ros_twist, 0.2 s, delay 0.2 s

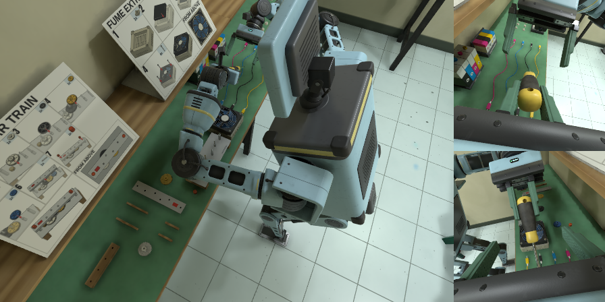R 454 -238 1078, 1 87 -50, 100 0 1, 110. L 456 -158 1070, 1 -81 -58, -100 -1 -1, 32. Base. Camera 119 595 1892, 21 -43 -88, -90 -43 0

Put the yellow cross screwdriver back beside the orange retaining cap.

right_twist: {linear: {x: 0.005, y: 0.072, z: -0.043}, angular: {x: 0.00, y: 0.00, z: 0.00}}
right_gripper: {position: 0.054}
left_twist: {linear: {x: 0.000, y: 0.000, z: 0.000}, angular: {x: 0.00, y: 0.00, z: 0.00}}
left_gripper: {position: 0.000}
cmd_vel: {linear: {x: 0.000, y: 0.000}, angular: {z: 0.00}}
